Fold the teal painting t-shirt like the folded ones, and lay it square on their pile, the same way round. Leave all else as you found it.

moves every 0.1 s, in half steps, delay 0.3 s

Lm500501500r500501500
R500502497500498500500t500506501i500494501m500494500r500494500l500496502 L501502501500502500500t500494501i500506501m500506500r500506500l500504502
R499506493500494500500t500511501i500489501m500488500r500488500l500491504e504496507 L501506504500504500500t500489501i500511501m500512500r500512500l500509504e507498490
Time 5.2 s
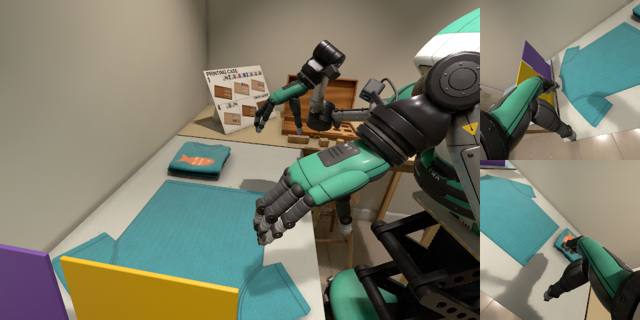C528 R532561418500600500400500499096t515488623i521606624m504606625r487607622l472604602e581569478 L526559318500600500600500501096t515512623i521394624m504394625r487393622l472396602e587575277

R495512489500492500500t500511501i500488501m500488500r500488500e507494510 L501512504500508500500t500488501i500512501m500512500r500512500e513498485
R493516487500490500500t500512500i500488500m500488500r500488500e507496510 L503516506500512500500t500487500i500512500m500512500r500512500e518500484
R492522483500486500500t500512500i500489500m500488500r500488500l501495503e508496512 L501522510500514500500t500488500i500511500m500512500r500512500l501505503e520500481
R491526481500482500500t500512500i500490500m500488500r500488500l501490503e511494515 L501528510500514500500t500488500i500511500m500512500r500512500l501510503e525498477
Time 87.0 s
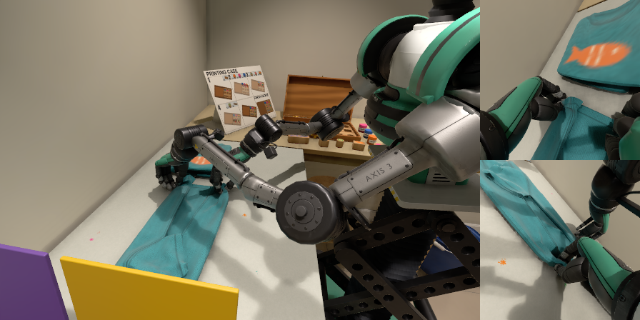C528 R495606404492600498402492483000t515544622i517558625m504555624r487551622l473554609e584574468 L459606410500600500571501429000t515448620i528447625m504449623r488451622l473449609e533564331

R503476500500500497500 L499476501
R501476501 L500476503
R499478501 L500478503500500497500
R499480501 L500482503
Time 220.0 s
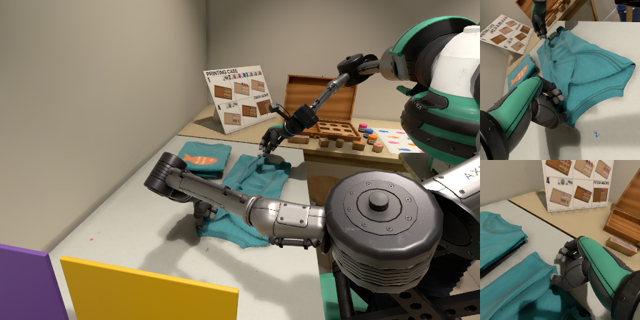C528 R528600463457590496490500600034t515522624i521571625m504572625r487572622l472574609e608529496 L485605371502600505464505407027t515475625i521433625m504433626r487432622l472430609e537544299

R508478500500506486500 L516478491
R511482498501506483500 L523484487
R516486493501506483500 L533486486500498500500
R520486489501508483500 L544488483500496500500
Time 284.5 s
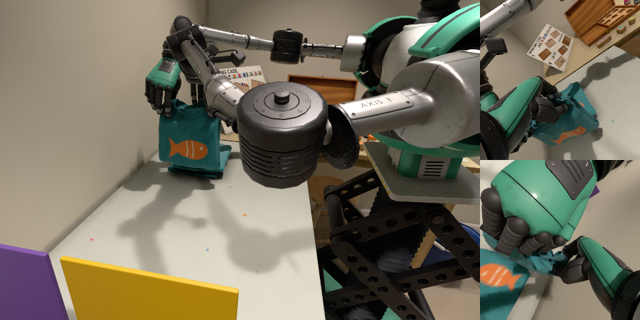C528 R453554425485598516481513403004t516540623i521558626m504558625r488553622l473554610e539511468 L483552421502599514488514402000t519459623i521441626m503446626r487451622l473450609e514526318

hold
hold
hold
hold
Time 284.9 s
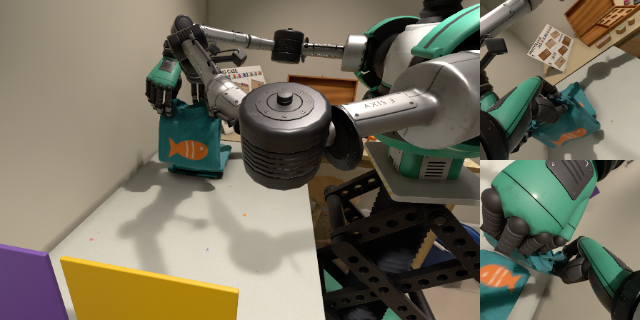C528 R453554425485598516481513403004t516540623i521558626m504558625r488553622l473554610e539511468 L483552420502599514488514402000t519459623i521441626m503446626r487451622l473450609e514526318

hold
hold
hold
hold
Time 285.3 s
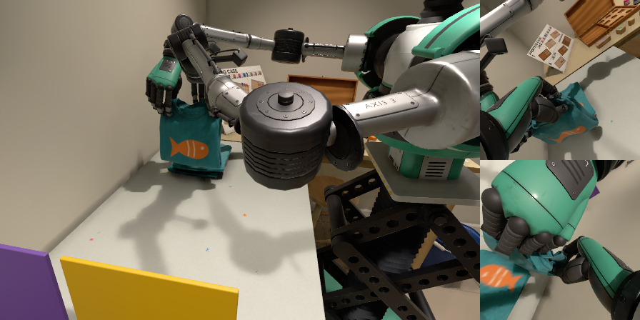C528 R453553425485598516481513403004t516540623i521558626m504558625r488553622l473554610e539511468 L483552420502599514488514402000t519459623i521441626m503446626r487451622l473450609e514526318

hold
hold
hold
hold
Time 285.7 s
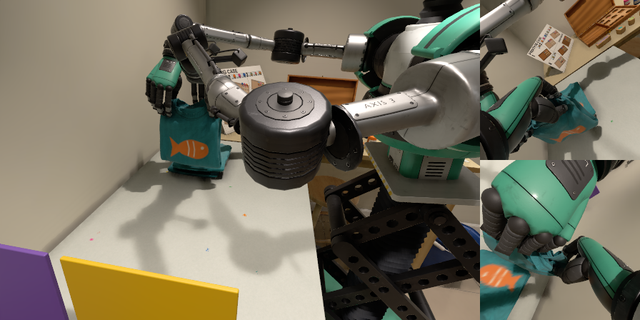C528 R453553425485598516481513403004t516540623i521558626m504558625r488553622l473554610e539511468 L483552420502599514488514402000t519459623i521441626m503446626r487451622l473450609e514526318

hold
hold
hold
hold
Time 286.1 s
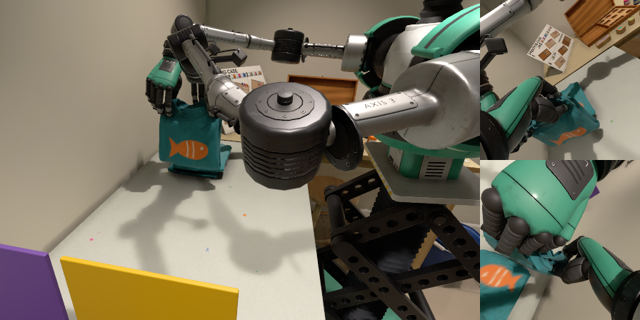C528 R453553425485598516481513403004t516540623i521558626m504558625r488553622l473554610e540511468 L483552420502599514488514402000t519459623i521441626m503446626r487451622l473450609e514526318

hold
hold
hold
hold
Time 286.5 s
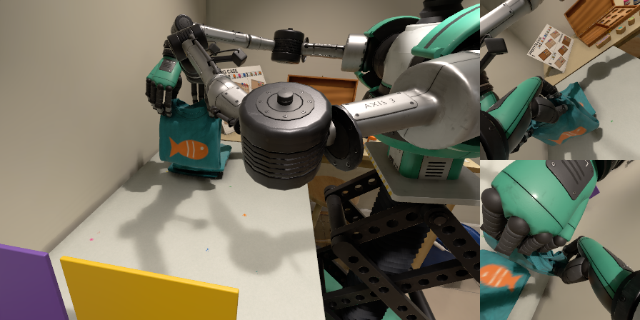C528 R453553425485598516481513403004t516540623i521558626m504558625r488553622l473554610e540511468 L483552420502599514488514402000t519459623i521441626m503446626r487451622l473450609e514526318

hold
R501506504 L501504504
R501512507 L503508506
R502516511 L503514509
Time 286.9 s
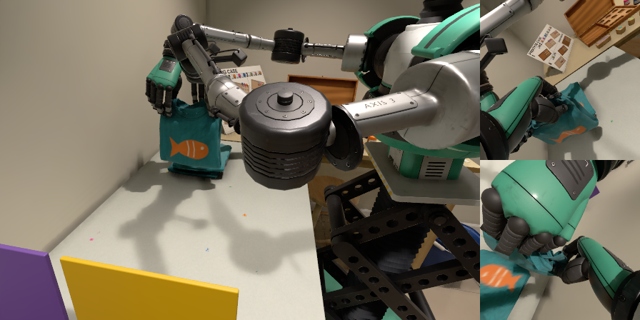C528 R453553425485598516481513403004t516540623i521558626m504558625r488553622l473554610e540511468 L483552420502599514488514402000t519459623i521441626m503446626r487451622l473450609e514526318

R502516511 L502514511
R504518513501500499500 L504516513500500503500
R505520517 L504518516
R505522520 L504518519
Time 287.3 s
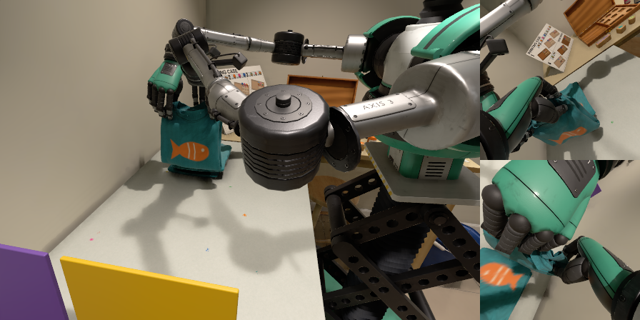C528 R453556427485598516481513403004t516540623i521558626m504558625r488553622l473554610e540513469 L484554422502599514488514402000t519459623i521441626m503446626r487451622l473450609e514527319

R505522523500502500500 L504518521
R503520524 L505516526500500503500
R503518527 L506516527
R505516528499500501500 L509514530500498503500
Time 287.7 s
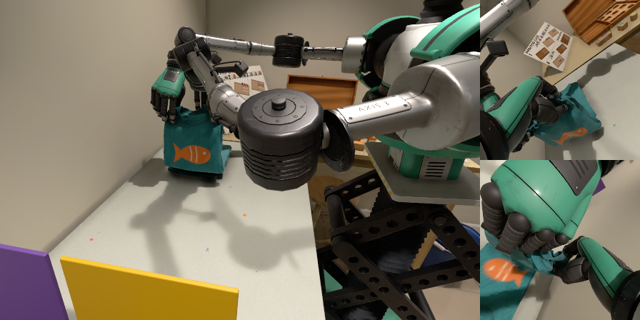C528 R454561430486598517481514403004t516540623i521558626m504558625r488553622l473554610e541515472 L484558426501599514487514402000t519459623i521441626m503446626r487451622l473450609e514529321

R506514530 L506514533497498503500
R505516531 L507516537
R505516531497500500500 L507518537499500501500
R505516531 L507518534498500504500
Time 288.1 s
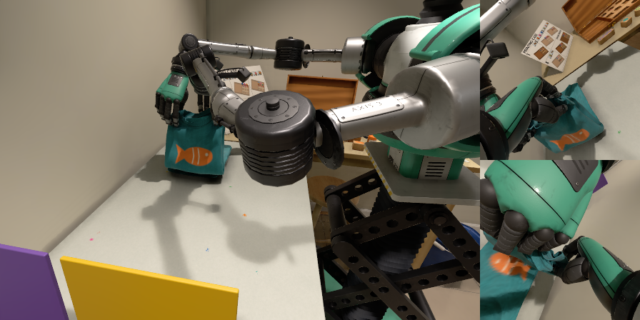C528 R455565436485598516480513403004t516540623i521558625m504558625r488553622l473554610e543517475 L486562432499599513488513402000t519459623i521441626m503446626r487451622l473450609e514530326

R505516531497500500500 L505516534
R506518533497500500500 L505516534497500503500
R506518533496500501500e511506517 L506520536e499494534
R505518531 L506520533497498503500
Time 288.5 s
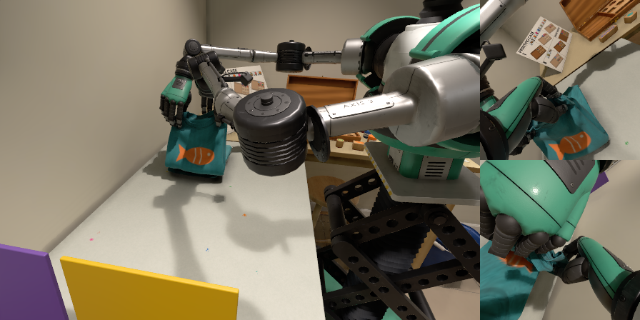C528 R456569443485598515480512403004t516540623i521558626m504558625r488553622l473554610e545520479 L487566440497599512487511401000t519459623i521441626m503446626r487451622l473450609e513531333

R503518527497500500500 L505520528497498503500
R503518524496500501500 L503520527497500503500
R503518524497500503500 L503520527494500503500
R504516521497502503500 L503518524494500503500
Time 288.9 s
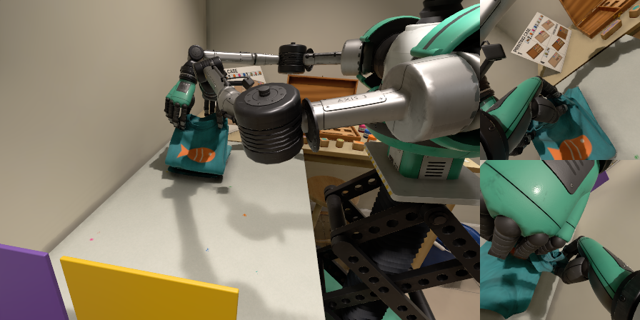C528 R457573450485598512480509402004t516540623i521558626m504558625r488553622l473554610e547522482 L488570447496599509488509401000t519459623i521441626m503446626r487451622l473450609e513530340

R504516519 L504516521497500503500
R501514516497502503500 L504518516497500503500
R501512513 L505516514496500501500
R502512511499500501500 L501514513496500501500
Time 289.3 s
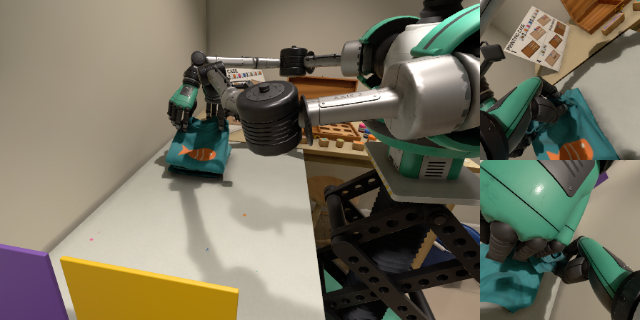C528 R458577455484598509479506402004t516540623i521558626m504558625r488553622l473554610e549524484 L488575452494600506487505401000t519459623i521441626m503446626r487451622l473450609e514531347

R501510510499500501500 L502510511
hold
L501500501
L500498500
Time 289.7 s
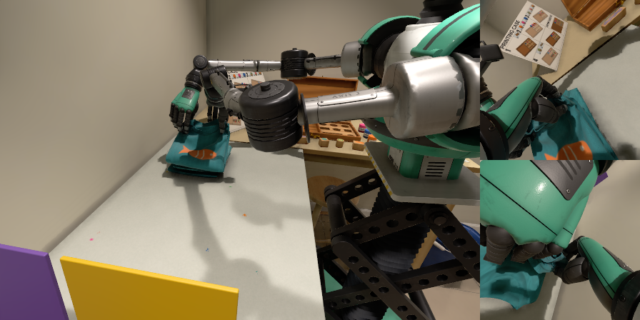C528 R458580458482598508479504402004t516540623i521558626m504558625r488553622l473554610e551526486 L489578455493600503487502401000t519459623i521441626m503446626r487451622l473450609e516531352

hold
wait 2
R500498506497500500500 L500498506499498501500
R500498511 L500498511
R501500516 L501500516
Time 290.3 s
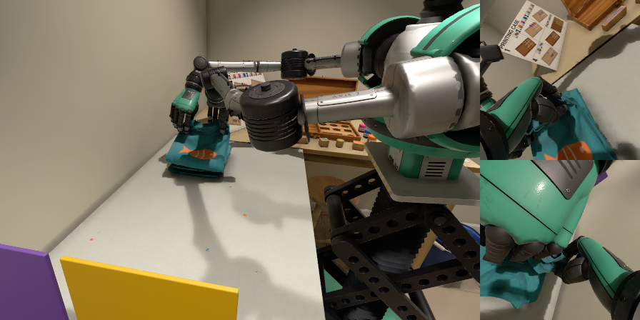C528 R458580458482598508479504402004t516540623i521558626m504558625r488553622l473554610e551526486 L489579456493600503487502401000t519459623i521441626m503446626r487451622l473450609e516531353

R499502517499500501500 L502502517497500500500
R499502517 L502504517
R499504517497500500500 L502504514
R502506514 L502508514499500501500
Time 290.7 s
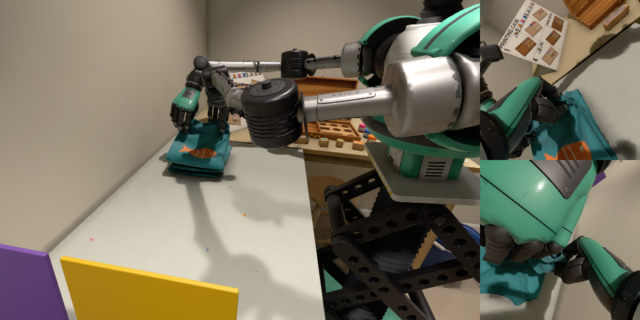C528 R458580460482598507479503402004t516540623i521559626m504558625r488553622l473554610e551527486 L489579458493600502488501401000t519459623i521441626m503446626r487451622l473450609e516531355

R504508513 L502512514496500501500e505488520
R504512513 L504514513e504486519
R501516513499500501500 L502516511e504492516
R501518510 L504518510499500501500
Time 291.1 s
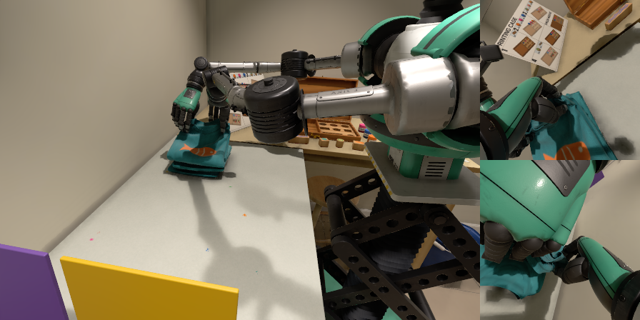C528 R458581464482598505479501402004t516540623i521559626m504559625r488553622l473554610e551527486 L489580461493600501488500401000t519459623i521441626m503446626r487451622l473450609e518531360

R503522506 L501520507
R503520503 L501516504497500500500
R503514503 L500512503
R500506503 L501506501
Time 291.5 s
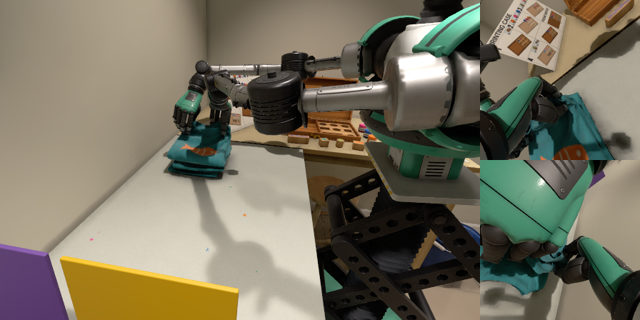C528 R458584466481598504479500402004t516540623i521559626m504559625r488553622l473554610e551529486 L490584464492600498488497401000t519459623i521441626m503446626r487451622l473450609e519529364

R500502500
hold
hold
hold
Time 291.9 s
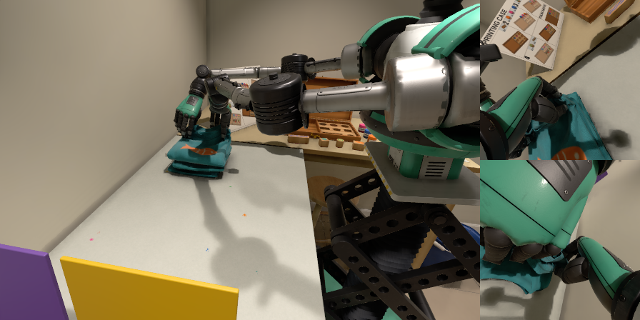C528 R458588467481598504479500402004t516540623i521559626m504559625r488553622l473554610e551530485 L490587465493600497488496401000t519459623i521441626m503446626r487451622l473450609e520530366

hold
R500498500499500499500
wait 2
R501500501
L500500500
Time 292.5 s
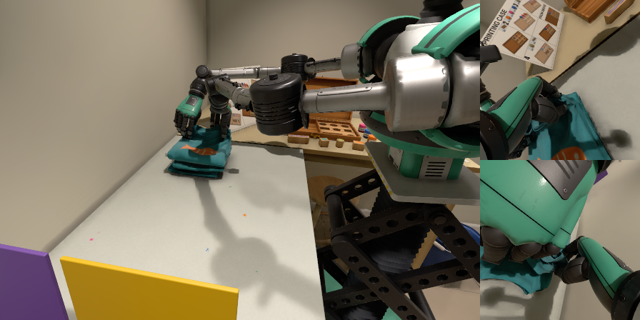C528 R459588467482598504479500402004t516540623i521559626m504559625r488553622l473554610e551530485 L490587465492600497488496401000t519459623i521441626m503446626r487451622l473450609e520530366

R501504501 L500504500
R501510501499500501500 L501512501
R503516503 L501518504497500500500
R504520504497502500500 L501522504494500500500
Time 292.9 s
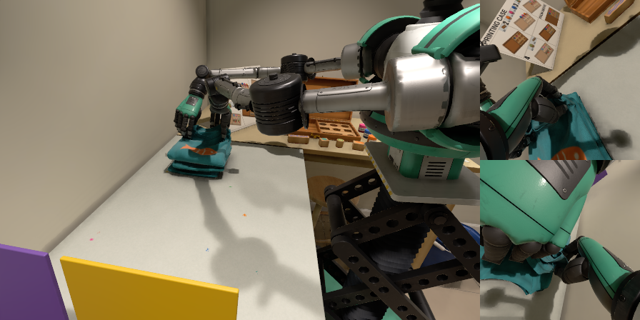C528 R459588467482598504479500402004t516540623i521559626m504559625r488553622l473554610e551530485 L490587465492600497488496401000t519459623i521441626m503446626r487451622l473450609e520530366

R503520503496502501500 L501524504493500501500
R501520501496500501500 L501526501494500503500
R500516500496500501500 L500522500494500503500
R500514500496500501500 L499518501
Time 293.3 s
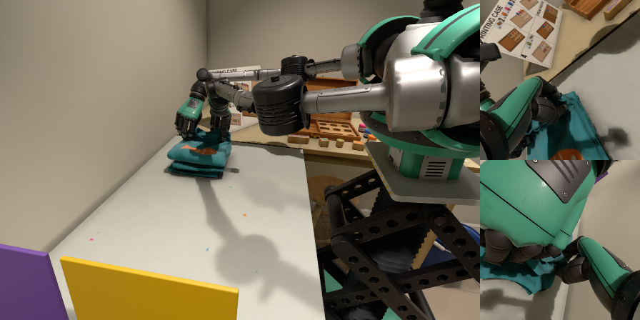C528 R459591468482598502478498402004t516540623i521559626m504559625r488553622l473554610e551532484 L490591465493600495488494401000t519459623i521441626m503446626r487451622l473450609e522531368

R500510500t501517493i500488496m500494497 L499512501497500500500
Rt502521491i500486495m500493497
R497508500t502524489i499484494m500492497 L499510499
Rt503528487i499483493m501491496r500499500
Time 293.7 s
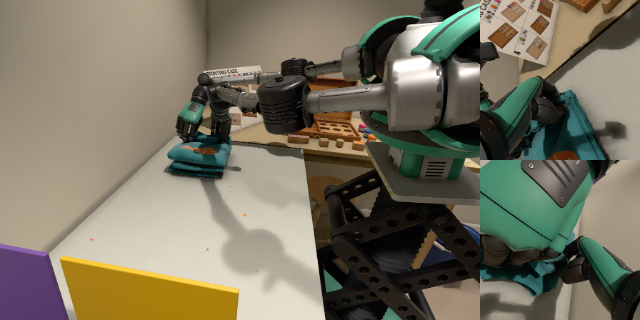C528 R459594468480598499478495403004t516540623i521558625m504559625r488553622l473554610e551534483 L490595466491599492488491401000t519459623i521441626m503446626r487451622l473450609e524532372

Rt504531484i499481492m501490495
Rt504532483i499480491m501489495
hold
Rl500499500
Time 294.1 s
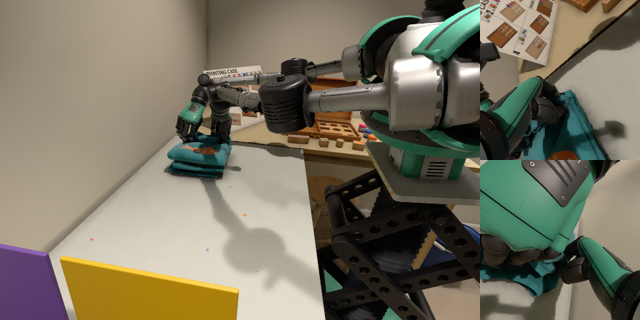C528 R459594468480598499478494403003t516540623i521558626m504558625r488553622l473554610e551534483 L490595466491599491488490401000t519459623i521441626m503446626r487451622l473450609e525532373

Rt502532483i492483493
R501508501r500499500
Ri493482492m500489495
Rt505532483i497480491
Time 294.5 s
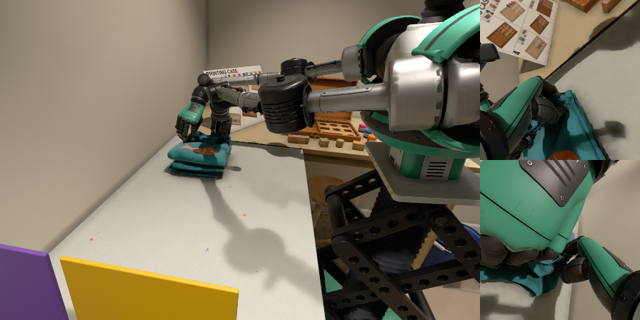C528 R459594467480598498478494403001t518540623i528555625m505558625r488552622l473554610e551534483 L490595466491599491488490401000t519459623i521441626m503446626r487451622l473450609e525532373

Rt505532483
R497506506501500499500t505524488i500486494m500494497r499505501l498504501 L499510501501500499500t500475488i499518493m501506497r500496500l498495501
R498504510504500499500t504499499i502505500m500509500r499518502l497517502 L501508507506500497500t498499498i500500498m501491499r499482502l497483502
R500504514507500499500t502475501i503518500m500523500r500529501l499527501 L501508510509498497500t496523501i500485499m501479500r500472501l498473501
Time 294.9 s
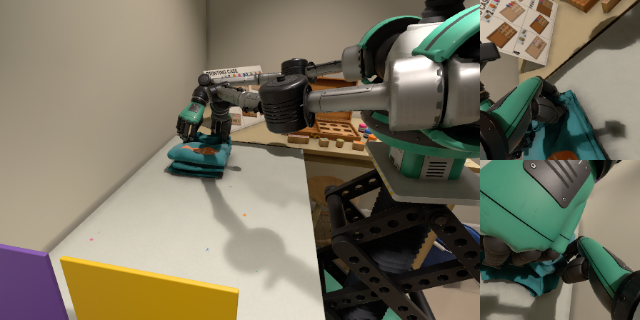C528 R459595467480598498478494403001t514541623i520557625m504558625r488551622l473553610e551534483 L490595466491599491488490401000t519459623i521441626m503446626r487451622l473450609e525532373

R501504518509498497500t501468501i501522500m501521500r501522499l500522499 L500506514510498499500t497528501i501479499m501476499r500473500l501476499
R501502518509498497500t500470501i501525500m501519500l501513499 L500504514510500499500t498528501i501479500r501486498
R500502514509500497500t500487500i501522499m500509500r500508499l501509498 L500502511510500499500t498523500i500490500m500493500r501494498l502493498
R501502513509500497500t500497500i501517498m500503500 L500502508511500498500t499518499i500498500
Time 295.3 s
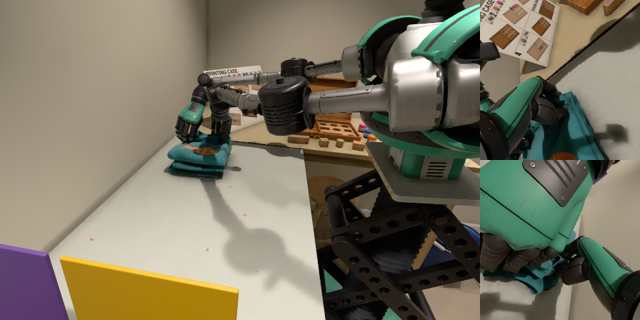C528 R459595469481598501478497402015t515535623i520564625m503567625r487568624l470570612e551533483 L490595467493600495488494401012t517464623i520437625m504436625r486434624l470433611e525533372

R501502510509500497500i501512498l501503499 L497502508511500498500t499514499
R500502508i501507499 L497502506
Ri500504500 L499502501503500500500t500506500i500501500
Ri500501501m500498500 Lt500502501
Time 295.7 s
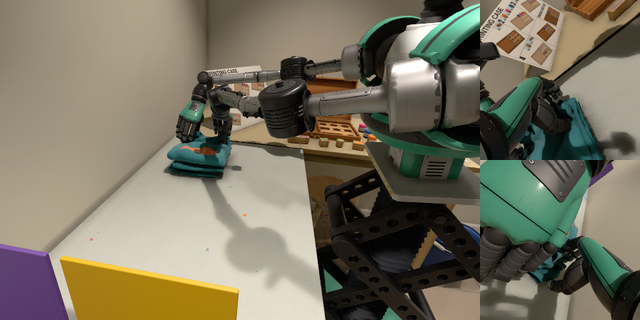C528 R460594473482598506479502402063t515508624i521587624m504585625r488584622l472586609e550532483 L491595471493600502488501401056t514489624i521418625m504420625r487419622l472418609e525534372

Ri500499501m500497500 L497504497t500500501
Ri500498501 Lt500498501
Ri500497501m500497500 Lt500498500
Ri500496501m500497500 Lt500497500
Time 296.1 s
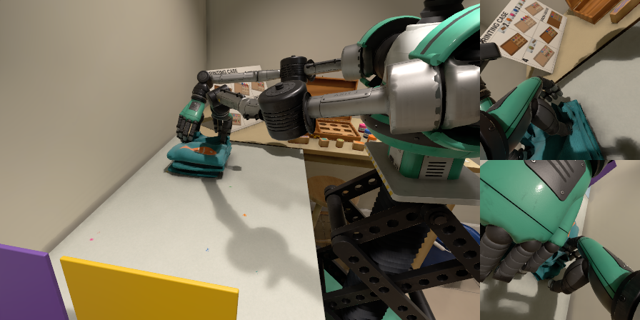C528 R460594474483598508479504402065t515509624i521592624m504586625r488585622l472587609e550532483 L491594472494600505488504401060t515495623i521419625m504420625r488419621l472418609e525535372

R500502500t500505500i500494501m500495500r500496500l500496500 Lt500496500i500504500m500505500r500504500l500506500
R500500500504500499500t500510500i500489500m500490500r500490500l500490500 L499502499504500499500t500490500i500505500r500505500
R500496500507500496500t500511500i500488500m500489500r500489500l500489500 L499498496507500499500t500487500i500505500m500505500r500505500l500506500
R499492499507500493500t500504500i500488500m500494500r500495500l500496500 L500492494508500500500t500493500i500502500m500501500r500505500l500503500e484500474
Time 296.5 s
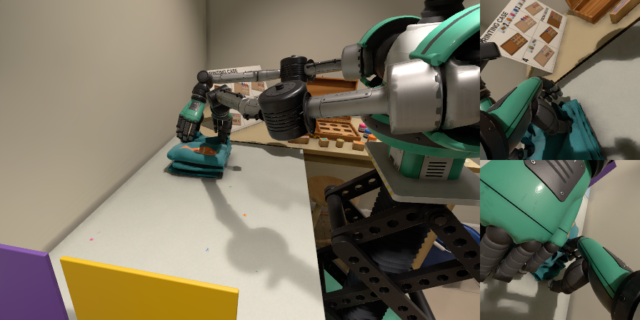C528 R460594474483598508479504402062t515509624i521589625m504584625r488585622l472587609e550532483 L491594472494600505488504401057t515492624i521420625m504420625r488419621l472418609e525535372

R499490496507500493500t500503500i500495500m500496500r500497500l500497500 L502490496510500499500t501493499i500505499m500503499r500507500l500505500e484496474
R500488497509500495500t500499500m500499500r500498500 L503490497510500499500t501500500i500501500m500501500r500501500l500501500e487500477
R500488500509500495500t500506499i500497499m500497499r500494500l500495500e492482497 L503492497510500499500t500499500r500501500e491504478
R500494500509502495500t500501500i500499500m500499500r500499500l500499500 L501496499511500498500t501487498i500506499m500503499r500503500l500503500e495508483
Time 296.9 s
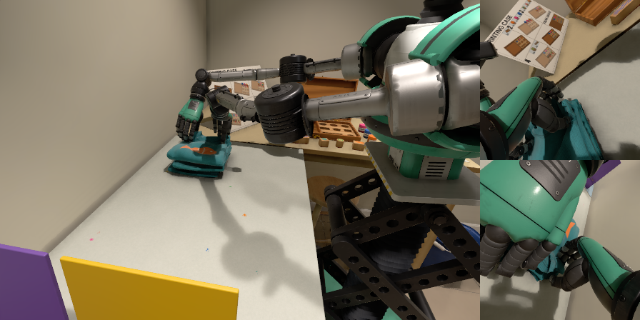C528 R460593473486598512479508403041t515519624i521575626m504574626r488575622l473577609e550530482 L491593471494599509488508401043t515483624i521425625m504425625r488426622l472425609e523535369

R500496503510500496500t500503500i500498500m500498500r500498500l500498500 L501500504511500498500t502474494i500514497m500507498
R501500510510500499500t501509499i500495500m500497500r500497500l500497500 L502502511510500499500t502473492i500515496m500508498r500504500l500504500
R504500519510500499500t501513498i500493499m500495499l500496500 L504502519510500499500t501486496i500509498m500506499r500505500l500504500
R505498523511500498500t500508498r500496500l500496500 L504500521511500498500t500501502i500502501m500504501r500506500l500506500
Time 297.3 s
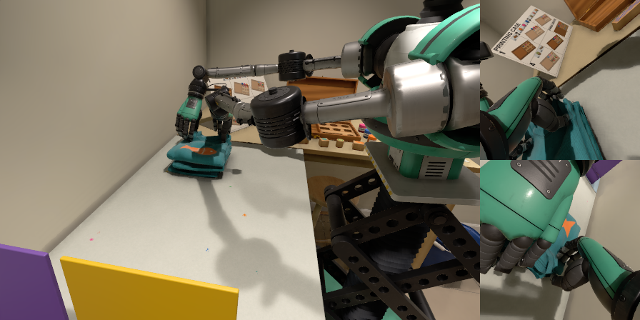C528 R460591474490598518479516403036t515521624i521574625m504572625r488571622l473573609e548527481 L491592471495598517488516402030t516475623i521431625m504428624r488430622l472428609e521535364

R505498523511500498500t500502500m500497500r500496500l500495500 L505500520511500498500t499508504i500499502m500501501r500505500e505506509
R503498524511500498500t500498501i500499500r500496500 L505496520513500499500t499508503m500501501r500505500l500505500e504502507
R504496521511500498500t500497501l500497500 L501494516511500500500t499505502m500502501r500505500l500504500e503504506
R504494516509500497500t500497501i500500501m500499500r500498500l500498500 L500492511508500500500t500504502i500499501m500501501e501500501
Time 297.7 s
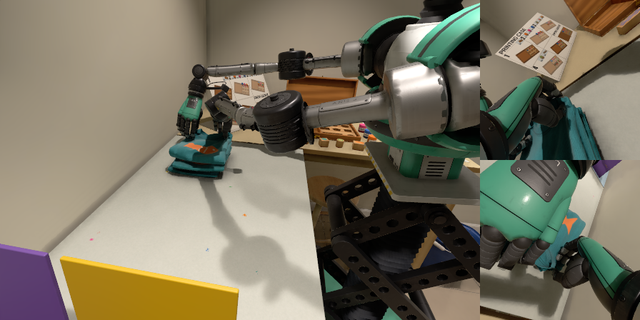C528 R461591478491596526480524405020t516532622i521567624m504567625r488567622l473569609e548526481 L492592475497597525488524404007t516460620i521440623m504436624r488436622l472434609e523538365

R503492509506500497500t499494501i500502501m500503500r500504500l500504500 L501490507t500503501l500502500e497494500
R500484506503500500500t499492501i500505501m500506500r500510500l500509500 L501484501503500500500t500502501m500501500r500502500l500502500e493488496
R501502499500500500500l500509500 L501502499500500500500i500501500e500502500
Rt500496500 L499508499
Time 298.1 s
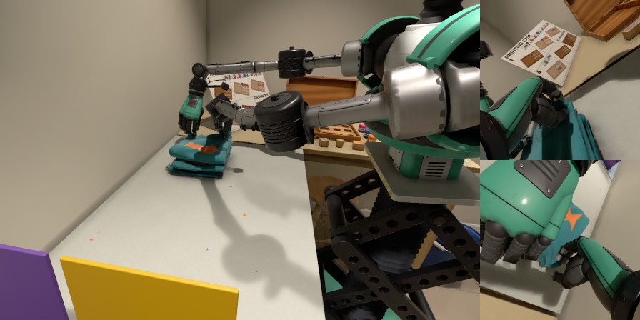C528 R462590482493594533480531407023t516529624i521567625m504566625r488563622l473565609e548525482 L492591479497595531488531406015t515467623i521439625m504437625r488441622l472439609e524538366

L500506500t500499500m500501500r500501500l500501500
hold
Li500501500
Ll500501500
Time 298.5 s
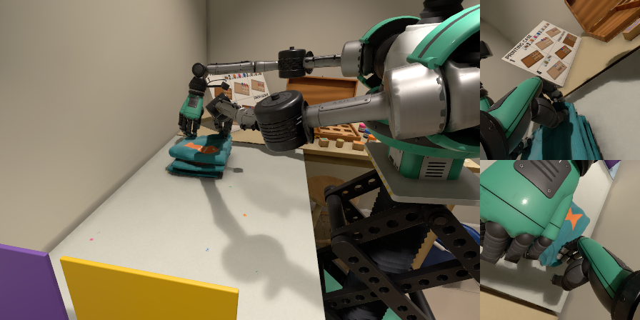C528 R462590482493594533480531407035t515522624i521572626m504572625r488573622l473574609e548525482 L492591479497595532488531406015t515469624i521439625m504438625r488443622l472441609e523538366

Rt500498500i500503500m500502500r500502500l500502500
R500498500 L501500504t500504501i500495501m500496501r500495501l500495501
R500496500 L501498507t500512501i500487501m500488501r500484501l499487501
R500492500 L502496511t500516500i500482500m500486500r500481500l500482501
R501490501499500501500 L504494516t500513500m500487500r500487499
R501486501 L505494517r500491499l501489499
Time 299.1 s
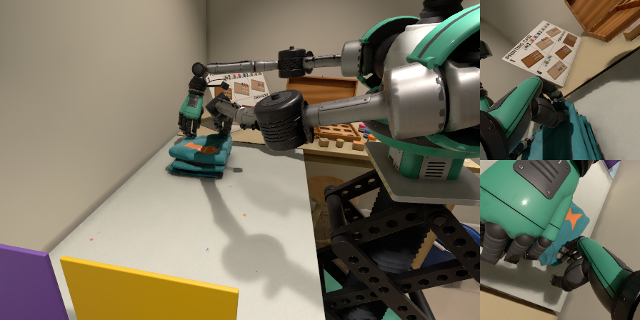C528 R462590482493594533480531407039t515520624i521574626m504574625r488575622l473576609e548525482 L492591479497595531488531406019t515470624i521437626m504436626r488440622l472439610e524538367

R500484500 L504494516m500497500
R499478496497500500500 L501492513
R500474494496500501500 L501490510
R499474493496500501500 L500484506
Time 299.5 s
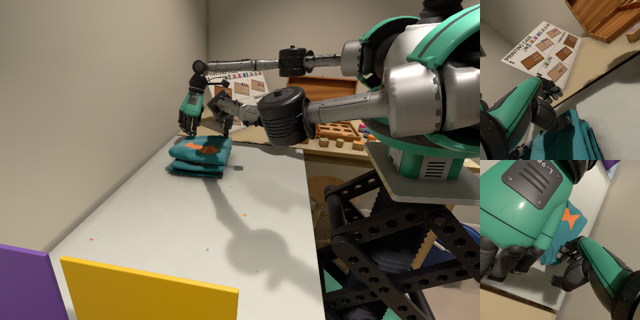C528 R462588483493594533480531407039t515520624i521574626m504574625r488575622l473576609e548524483 L493590483497595531488531406049t515485625i521421625m504421626r488422622l472420610e525537371

R499478493 L501476501
R497482491 L500470494497500500500
R499484490497500500500 L499468490
R500488492 L500470492
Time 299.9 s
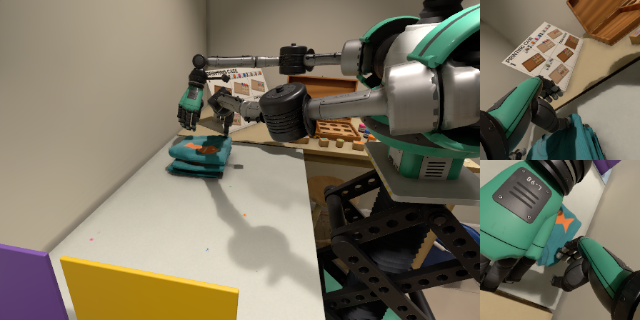C528 R461583481492595530480528406040t515520624i521574626m504574625r488575622l473576609e549522484 L493587485497595531488531406050t515486625i521421625m504421626r487421622l472418609e526536373

R500492494 L500478494
L499488496
hold
hold
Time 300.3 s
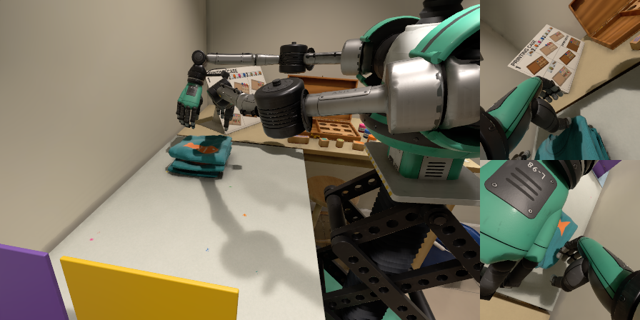C528 R461580480492595529480527406040t515520624i521574626m504574625r488575622l473576609e549521484 L493580483497595530488530405050t515486625i521421625m504421626r487421622l472418609e523533370

hold
R503498500 L500498494500498500500
R501498501 L499498490500494500500
R501498504 L495496486500490500500
R501496504 L494494481500488500500
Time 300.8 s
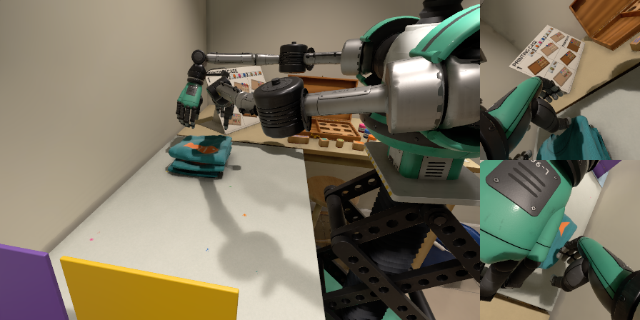C528 R461580479492595529480527406040t515520624i521574626m504574625r488575622l473576609e548521484 L493580482497595530488530405050t515486625i521421625m504421626r488421622l472418609e523532369

R501496504503500500500 L492494477501486499500e480482464
R500496506 L495494474501484499500
R501496507 L494494470501480499500
R503496509 L491494467501478499500
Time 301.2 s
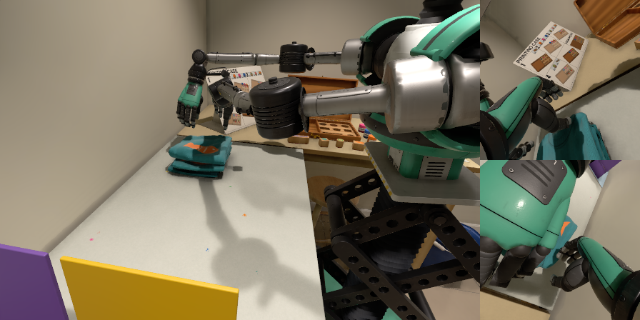C528 R461579480492595529480527406040t515520624i521574626m504574625r488575622l473576609e549521485 L492579480494595530495530405050t515486625i521421625m504421626r488421622l472418609e520531364

R501496510 L488494467501476499500
R500494508 L490496469503474497500
R501494507 L490498466503472497500
R503496509501502499500 L488498464503470497500
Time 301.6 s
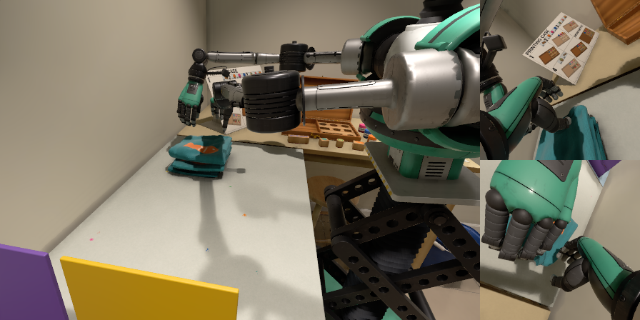C528 R461579482492595530480528406040t515520624i521574626m504574625r488575622l473576609e549521485 L490578473491595530509531405050t515486625i521421625m504421626r488421622l472418609e515525355

R501496510 L487500463501468499500
R501494510503500500500 L486498464503466500500
R501494510 L483498464503466500500e502528470
R502496511 L480498464503464500500e504524475
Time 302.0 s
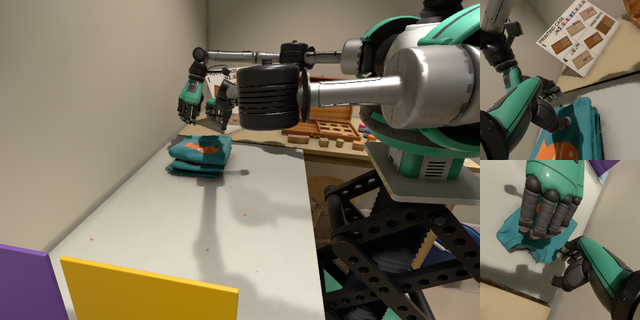C528 R462578484493595530480528406040t515520624i521574626m504574625r488575622l473576609e549520485 L487577466486594530528533410050t515486625i521421625m504421626r488421622l472418609e513524347

R501496510 L479500465504462502500e505524482
R501494510 L480498467504462502500
R501496507503500500500 L481500468503464500500
R501496510 L481500471501464501500
